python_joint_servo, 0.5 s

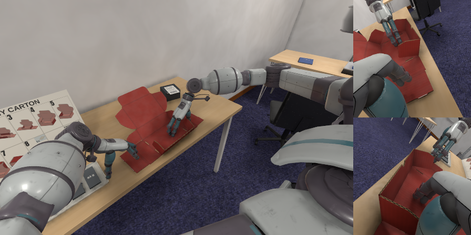R joints 102 37 -87 94 106 -56 -52, 689 -1 840, 2 4 -100, -15 99 3, 119, tips 21 -15 151, 30 130 153, 6 131 155. L joints 105 71 -89 97 118 -65 -61, 635 373 868, -12 2 -99, -19 98 4, 119, tips 21 14 152, 30 -128 154, 6 -130 155. Torso joints 421. Base. Camera 144 453 1480, 62 -48 -62, -62 -78 -1
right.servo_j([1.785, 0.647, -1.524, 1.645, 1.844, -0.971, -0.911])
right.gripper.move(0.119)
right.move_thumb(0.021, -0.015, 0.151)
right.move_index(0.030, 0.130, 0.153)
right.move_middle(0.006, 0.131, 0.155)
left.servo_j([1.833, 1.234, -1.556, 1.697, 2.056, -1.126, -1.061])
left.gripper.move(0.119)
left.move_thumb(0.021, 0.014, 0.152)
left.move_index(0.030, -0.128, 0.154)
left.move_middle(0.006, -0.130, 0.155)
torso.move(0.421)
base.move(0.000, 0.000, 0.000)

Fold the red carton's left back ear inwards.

right.servo_j([1.763, 0.634, -1.537, 1.617, 1.841, -0.965, -0.924])
right.gripper.move(0.110)
right.move_thumb(0.022, -0.009, 0.152)
right.move_index(0.030, 0.131, 0.153)
right.move_middle(0.005, 0.128, 0.157)
left.servo_j([1.852, 1.144, -1.559, 1.542, 2.010, -1.034, -0.973])
left.move_index(0.030, -0.130, 0.153)
left.move_middle(0.006, -0.131, 0.154)
torso.move(0.420)
